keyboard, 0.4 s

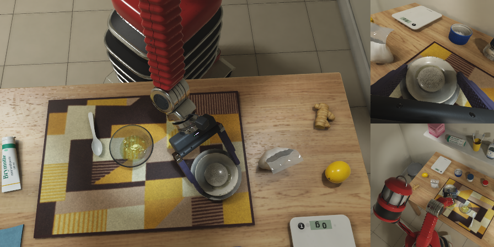R 94 828 140, 47 61 -63, -80 1 -60, 123. Camera 873, 0 94 33, 100 0 0

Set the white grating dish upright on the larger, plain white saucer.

> d1 z5
